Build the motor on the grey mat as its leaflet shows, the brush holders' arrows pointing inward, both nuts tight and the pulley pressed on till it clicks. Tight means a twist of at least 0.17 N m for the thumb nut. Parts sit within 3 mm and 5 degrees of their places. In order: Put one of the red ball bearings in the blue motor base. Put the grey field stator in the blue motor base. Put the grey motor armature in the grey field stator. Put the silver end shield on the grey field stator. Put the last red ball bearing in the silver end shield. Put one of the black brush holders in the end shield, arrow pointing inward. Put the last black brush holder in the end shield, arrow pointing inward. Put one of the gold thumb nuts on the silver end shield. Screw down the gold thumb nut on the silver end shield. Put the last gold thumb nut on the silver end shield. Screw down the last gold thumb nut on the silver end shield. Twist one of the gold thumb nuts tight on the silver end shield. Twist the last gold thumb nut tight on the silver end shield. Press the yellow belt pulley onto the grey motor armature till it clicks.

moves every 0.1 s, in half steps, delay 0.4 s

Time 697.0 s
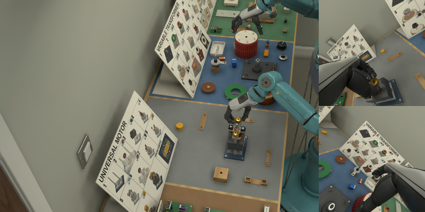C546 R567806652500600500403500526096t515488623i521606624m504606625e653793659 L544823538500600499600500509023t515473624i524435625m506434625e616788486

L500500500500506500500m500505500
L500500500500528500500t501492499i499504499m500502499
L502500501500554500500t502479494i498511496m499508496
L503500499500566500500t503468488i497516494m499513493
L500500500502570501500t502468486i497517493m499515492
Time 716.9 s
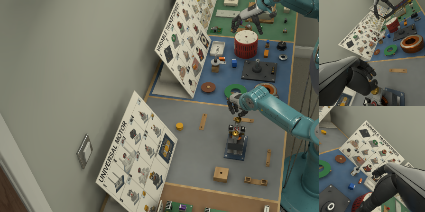C546 R567807653500600500403500526096t515488623i521606624m504606625e653793659 L545821542499600503553504415013t517458620i524430625m506430625e600762463

Lt501474501
Lt501482500
hold
hold
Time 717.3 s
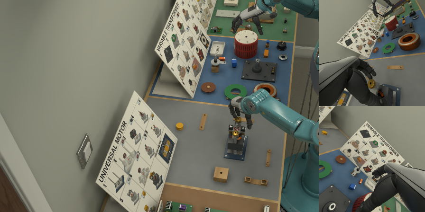C546 R567806651500600500403500526096t515488623i521606624m504606625e653793659 L546823539500600502553501415058t515504623i524430625m506430625e601762462

L495500496497468501500
L489498491496436500500
L489498491497420501500
L491498494499410502500
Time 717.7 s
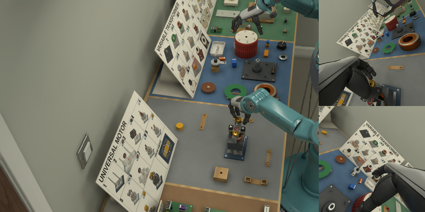C546 R567806652500600500403500526096t515488623i521606624m504606625e653793659 L546823540501600501553501415032t515478625i524430625m506430625e601762462

L496500498499402502500
L498498499500398500500
L500498500500416500500
L500500500499454502500
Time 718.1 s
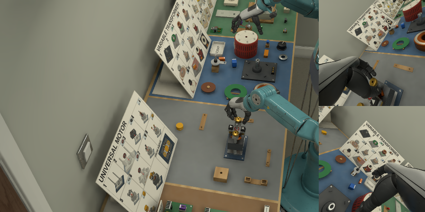C546 R567806652500600500403500526096t515488623i521606624m504606625e653793659 L544823538501600500580499440031t515477625i524430625m506430625e605768465

L500500500
hold
hold
Lt500494500i500505500m500505500
